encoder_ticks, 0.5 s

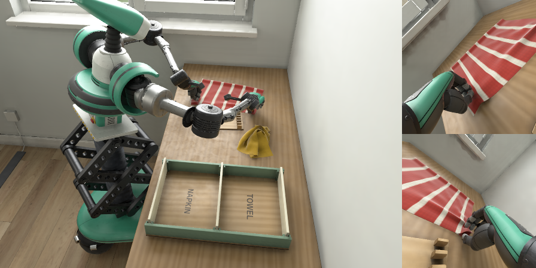R joints 103 73 -110 98 112 -20 -29, 595 -279 25, 24 17 -95, 77 56 30, 16, tips 15 32 124, 21 62 125, 4 64 125, -12 62 122, -27 64 110. L joints 101 7 -104 109 53 -104 131, 430 -50 13, 7 3 -100, -88 -46 -7, 0, tips 16 -51 117, 21 -55 123, 4 -55 122, -13 -57 122, -28 -59 109. Torso joints 179. Base. Camera -324 -1186 975, 43 62 -66, 82 -57 0
3225,2875,800,3165,3326,1826,1715,16,15,32,124,21,62,125,4,64,125,-12,62,122,-27,64,110,3195,2123,864,3289,2651,860,3534,0,16,-51,117,21,-55,123,4,-55,122,-13,-57,122,-28,-59,109,179,0,0,2048

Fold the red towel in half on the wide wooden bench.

3225,2874,800,3164,3327,1825,1714,0,16,50,119,21,51,122,4,56,123,-12,54,122,-28,57,110,3195,2127,863,3285,2649,866,3528,3,15,-40,125,21,-57,126,4,-55,126,-13,-53,122,-28,-55,109,179,0,0,2048
